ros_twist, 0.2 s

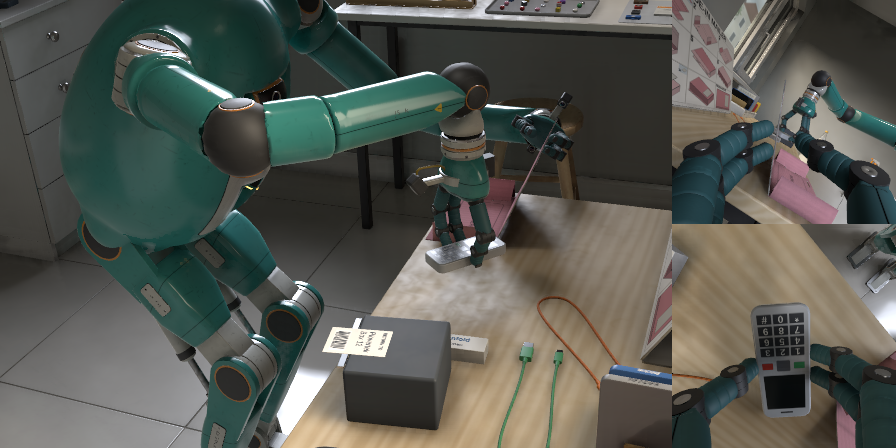R 570 -214 67, 0 0 -100, -75 66 0, 43, tips 0 -30 145, 12 29 146, -12 29 146. L 591 157 82, 20 -93 31, -88 -3 48, 19, tips 0 19 145, 12 -17 147, -12 -17 147. Base. Camera 915 -1310 725, -39 79 -47, 91 41 -8

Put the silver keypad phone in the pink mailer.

right_twist: {linear: {x: -0.042, y: 0.092, z: 0.025}, angular: {x: 0.00, y: -0.01, z: 0.62}}
right_gripper: {position: 0.028}
right_thumb: {thumb_x: 0.000, thumb_y: 0.000, thumb_z: 0.000}
right_index: {index_x: 0.000, index_y: 0.000, index_z: 0.000}
right_middle: {middle_x: 0.000, middle_y: 0.000, middle_z: 0.000}
left_twist: {linear: {x: 0.000, y: 0.000, z: 0.000}, angular: {x: 0.00, y: 0.00, z: 0.00}}
left_gripper: {position: 0.019}
left_thumb: {thumb_x: 0.000, thumb_y: 0.000, thumb_z: 0.000}
left_index: {index_x: 0.000, index_y: 0.000, index_z: 0.000}
left_middle: {middle_x: 0.000, middle_y: 0.000, middle_z: 0.000}
cmd_vel: {linear: {x: 0.000, y: 0.000}, angular: {z: 0.00}}
